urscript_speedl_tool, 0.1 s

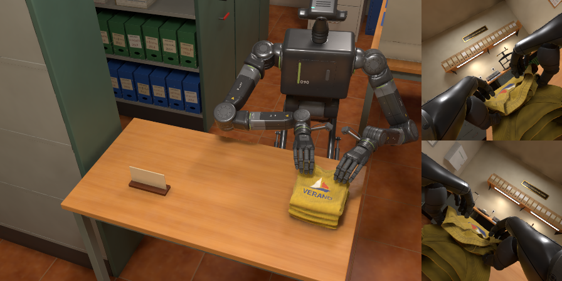R 301 1158 1209, -4 72 -69, -9 -69 -72, 40, tips 15 20 125, 21 74 125, 4 74 125, -13 75 122, -27 77 109. L 404 1159 1164, -48 72 -50, 44 70 57, 39, tips 15 -20 125, 21 -74 125, 4 -74 126, -12 -74 122, -28 -76 109. Base. Camera 1260, -3 64 77, 100 5 0

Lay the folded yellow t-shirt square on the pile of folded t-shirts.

speedl(in_tool([0.004, -0.033, -0.035, 0.00, 0.00, 0.00]), a=5) # right
rq_move(149) # right
set_thumb([0.000, 0.000, 0.000]) # right
set_index([0.000, 0.000, 0.000]) # right
set_middle([0.000, 0.000, 0.000]) # right
set_ring([0.000, 0.000, 0.000]) # right
set_little([0.000, 0.000, 0.000]) # right
speedl(in_tool([0.019, 0.035, -0.035, 0.00, 0.00, 0.00]), a=5) # left
rq_move(150) # left
set_thumb([0.000, 0.000, 0.000]) # left
set_index([0.000, 0.000, 0.000]) # left
set_middle([0.000, 0.000, 0.000]) # left
set_ring([0.000, 0.000, 0.000]) # left
set_little([0.000, 0.000, 0.000]) # left
set_base([0.000, 0.000, 0.00])
